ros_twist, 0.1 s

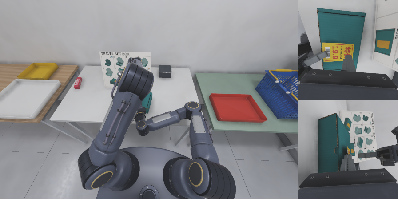R 464 144 95, 91 35 -23, 25 -3 97, 0. L 552 140 129, 0 0 -100, 99 -12 0, 0. Base. Camera 47 8 710, 59 6 -80, 10 -99 0

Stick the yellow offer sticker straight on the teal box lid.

right_twist: {linear: {x: -0.003, y: -0.006, z: -0.011}, angular: {x: -0.02, y: 0.07, z: 0.01}}
right_gripper: {position: 0.000}
left_twist: {linear: {x: 0.006, y: 0.006, z: -0.012}, angular: {x: 0.00, y: 0.00, z: 0.00}}
left_gripper: {position: 0.000}
cmd_vel: {linear: {x: 0.000, y: 0.000}, angular: {z: 0.00}}
